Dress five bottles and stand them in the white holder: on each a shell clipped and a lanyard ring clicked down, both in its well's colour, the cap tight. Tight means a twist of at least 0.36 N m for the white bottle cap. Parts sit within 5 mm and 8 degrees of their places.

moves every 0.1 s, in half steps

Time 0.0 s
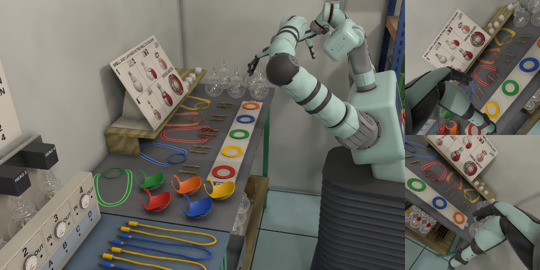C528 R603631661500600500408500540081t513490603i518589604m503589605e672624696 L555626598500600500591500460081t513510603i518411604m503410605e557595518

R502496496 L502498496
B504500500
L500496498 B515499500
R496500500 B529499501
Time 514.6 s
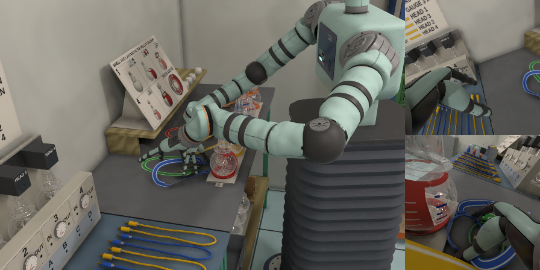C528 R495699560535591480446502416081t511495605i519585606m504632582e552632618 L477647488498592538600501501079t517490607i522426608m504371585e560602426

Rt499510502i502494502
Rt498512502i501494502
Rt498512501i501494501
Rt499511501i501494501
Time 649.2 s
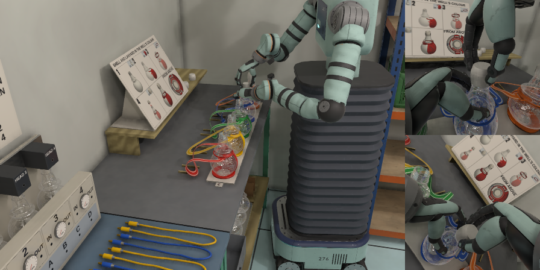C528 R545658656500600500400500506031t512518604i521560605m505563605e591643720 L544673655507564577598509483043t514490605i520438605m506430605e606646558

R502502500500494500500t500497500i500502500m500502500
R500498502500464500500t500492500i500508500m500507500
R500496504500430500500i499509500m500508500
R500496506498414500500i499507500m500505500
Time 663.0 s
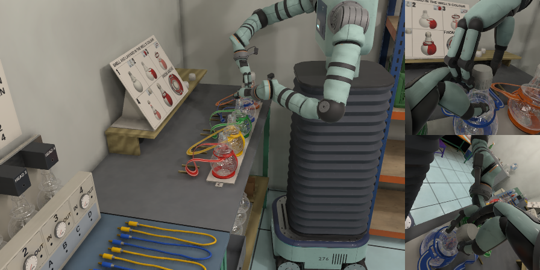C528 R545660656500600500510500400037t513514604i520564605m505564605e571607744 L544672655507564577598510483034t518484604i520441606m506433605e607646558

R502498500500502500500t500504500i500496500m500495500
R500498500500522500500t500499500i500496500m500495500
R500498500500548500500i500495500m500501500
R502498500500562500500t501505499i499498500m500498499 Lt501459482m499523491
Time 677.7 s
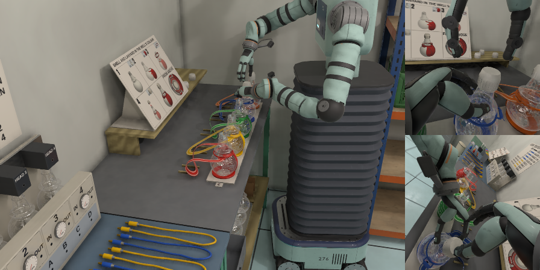C528 R545649656500600500442500419056t513505605i520573605m506574605e576616746 L544671656508563577598510482033t518485605i521439606m505440603e606645557

Lt497511500i500487500m500485502
Lt496515500i499483500m500481502
hold
Lt497507500m500493500
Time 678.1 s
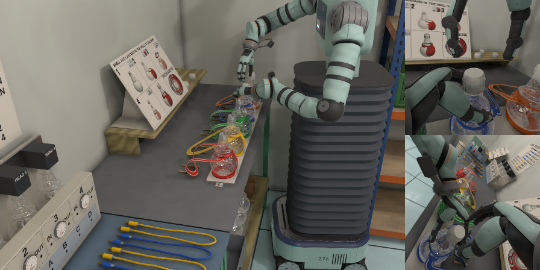C528 R545649656500600500442500419056t513505605i520573605m506574605e576616746 L544671656508563577598510482063t515499605i520422606m505422605e606645557

hold
hold
hold
hold
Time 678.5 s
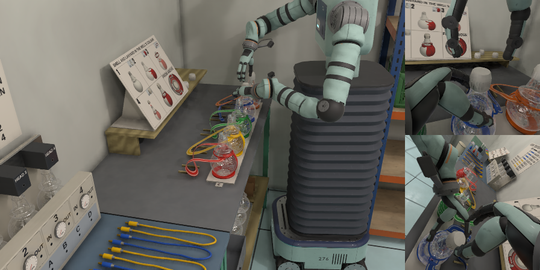C528 R545649656500600500442500419056t513505605i520573605m506574605e576616746 L544671656508563577598510482068t513501605i520421606m505421605e606645557

hold
hold
hold
hold
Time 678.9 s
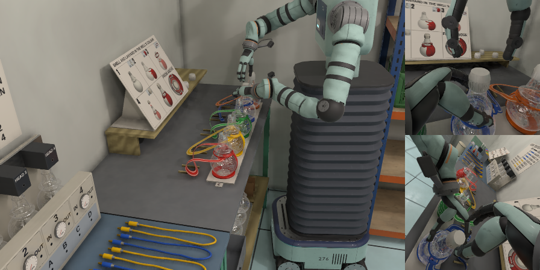C528 R545649656500600500442500419056t513505605i520573605m506574605e576616746 L544671656508563577598510482068t513501605i520421606m505421605e606645557

hold
hold
hold
R502514500500510500500t500503500i500497500m500496500 L502502500
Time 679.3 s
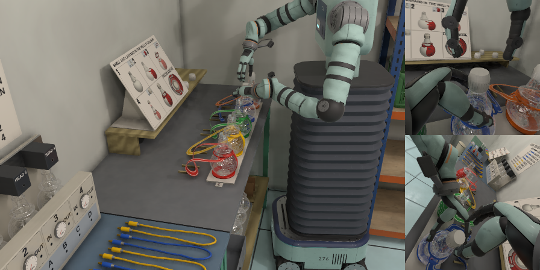C528 R545649656500600500442500419056t513505605i520573605m506574605e576616746 L544671656508563577598510482068t513501605i520421606m505421605e606645557

R502532500500518500500t500504500i500496500 L502506498498498500500
R502534498500520500500 L502506498
R504530498500520500500t500501500i500499500 L500504498498500498500
R504526500500518500500t500507499i499497499m500496499 L500504498
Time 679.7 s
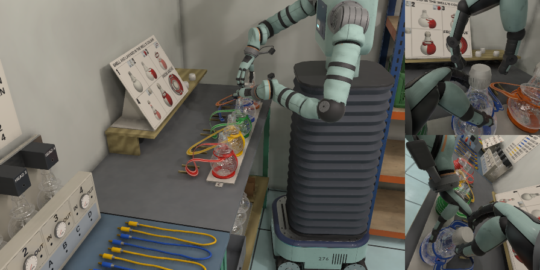C528 R545656656501600500432500427049t513508605i520570605m506570605e579621744 L544672655507564577598509483068t513501605i520421606m505421605e606646557

R502522500500512500500t500500499i500499500m500499500 L500502498
R502514500500506502500t500507500i499496500m500496500 L502500500500498500500
R502510502t500498500i500502500m500502500 L502500502
R502504502500500500500
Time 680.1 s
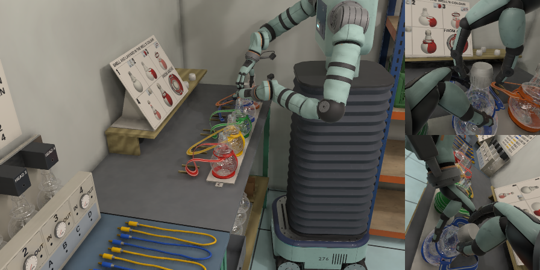C528 R545660656500600500426500433043t513512604i520567605m505567605e581625743 L544673655508564576598508483068t513501605i520421606m505421605e607646558

hold
Ri500501500m500501500
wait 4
R502496498
hold
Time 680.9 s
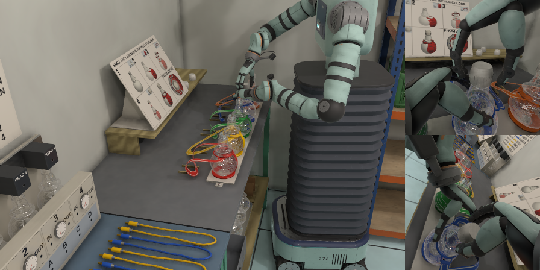C528 R545661656501600500426500432047t513510604i520570605m506570605e580624743 L544673655507564576598508483068t513501605i520421606m505421605e607646558

hold
hold
R500496502t500505500i500495500m500495500 Lt500496499i500503499m500505500
R498496502
Rt500505500i500495500m500495500 Lt500496500i500503500m500505500
